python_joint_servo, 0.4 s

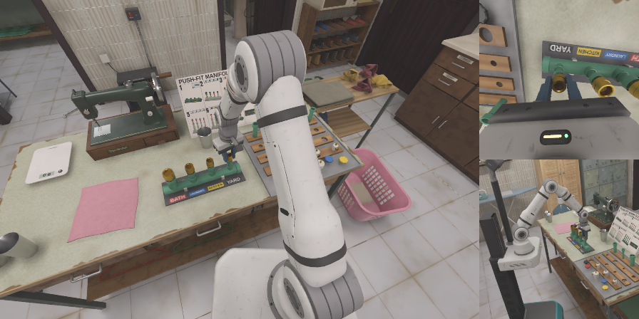R joints -22 40 105 1 34 -12, 548 202 126, 0 1 -100, -55 83 1, 28. Torso joints 580. Camera -1 151 805, 62 1 -78, 1 -100 0
arm.servo_j([-0.389, 0.698, 1.839, 0.010, 0.602, -0.203])
arm.gripper.move(0.028)
torso.move(0.580)

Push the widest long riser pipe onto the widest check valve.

arm.servo_j([-0.388, 0.685, 1.844, 0.010, 0.612, -0.204])
arm.gripper.move(0.065)
